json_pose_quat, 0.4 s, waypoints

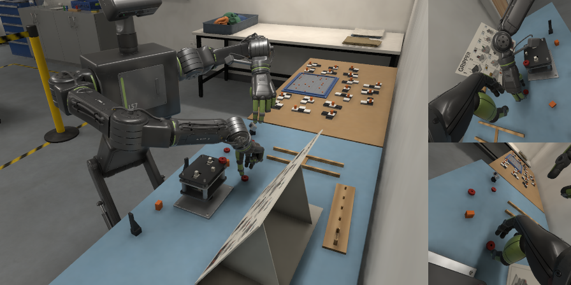R 393 201 51, 0 0 -100, -34 94 0, 35, tips 15 22 125, 24 72 125, 6 72 125, -10 40 66, -21 39 59. L 365 271 214, 1 0 -100, -80 60 -1, 30, tips 16 -24 124, 23 -69 126, 6 -69 126, -9 -40 66, -21 -39 60. Base. Camera 1053 -429 673, -69 52 -50, 61 79 -2
{"right": {"position": [0.393, 0.201, 0.051], "rotation": [0.001, 0.172, -0.985, 0.000], "gripper": 0.035, "thumb": [0.015, 0.022, 0.125], "index": [0.024, 0.072, 0.125], "middle": [0.006, 0.072, 0.125], "ring": [-0.010, 0.040, 0.066], "little": [-0.021, 0.039, 0.059]}, "left": {"position": [0.365, 0.271, 0.214], "rotation": [0.005, -0.449, 0.894, -0.001], "gripper": 0.030, "thumb": [0.016, -0.024, 0.124], "index": [0.023, -0.069, 0.126], "middle": [0.006, -0.069, 0.126], "ring": [-0.009, -0.040, 0.066], "little": [-0.021, -0.039, 0.060]}, "base": [0.000, 0.000, 0.000]}

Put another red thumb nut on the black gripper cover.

{"right": {"position": [0.395, 0.200, 0.015], "middle": [0.006, 0.071, 0.125]}, "left": {"gripper": 0.029, "thumb": [0.016, -0.025, 0.124], "middle": [0.006, -0.069, 0.125], "ring": [-0.010, -0.039, 0.065], "little": [-0.021, -0.039, 0.059]}}
